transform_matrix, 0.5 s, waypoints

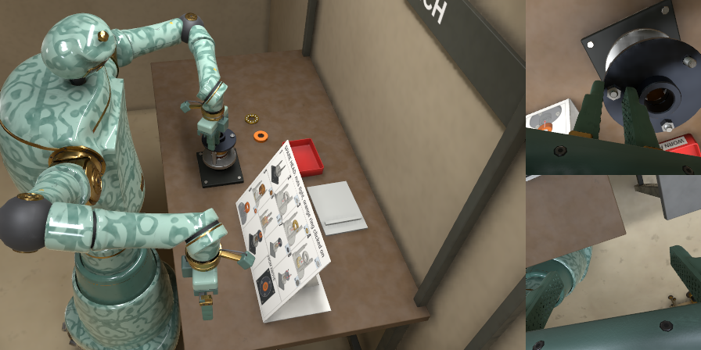R 330 -465 319, 0 0 -100, 0 -100 0, 110. L 365 135 163, 0 1 -100, 51 86 0, 20. Base. Camera 347 -1014 1290, 10 66 -74, 99 -10 5
right matrix: 1.000 0.002 0.005 0.330 0.002 -1.000 -0.002 -0.465 0.005 0.002 -1.000 0.319; gripper: 0.110
left matrix: -0.861 0.509 -0.004 0.365 0.509 0.861 0.006 0.135 0.006 0.003 -1.000 0.163; gripper: 0.020
base: 0.000 0.000 0.000

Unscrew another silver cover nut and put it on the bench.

left matrix: -0.148 0.989 -0.002 0.366 0.989 0.148 0.001 0.135 0.002 -0.002 -1.000 0.163; gripper: 0.009
